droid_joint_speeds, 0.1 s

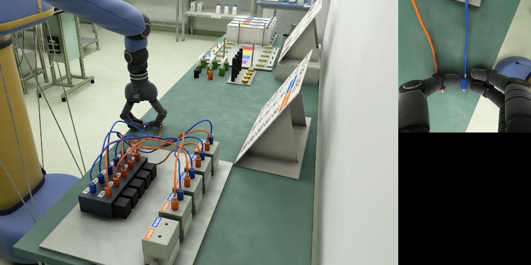R joints 89 36 -119 104 -59 -11 -33, 712 -192 6, 6 1 -100, -99 -16 -6, 22, tips 0 -23 159, 15 22 160, -15 22 160. Torso joints 848. Camera 1176 -1233 622, -22 84 -49, 97 26 2

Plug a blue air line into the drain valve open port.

[0.00, 0.00, 0.00, 0.00, 0.00, 0.00, 0.00, 0.89, 0.000, 0.039, 0.007, 0.000, -0.039, -0.001, 0.000, -0.050, -0.015, 0.000]
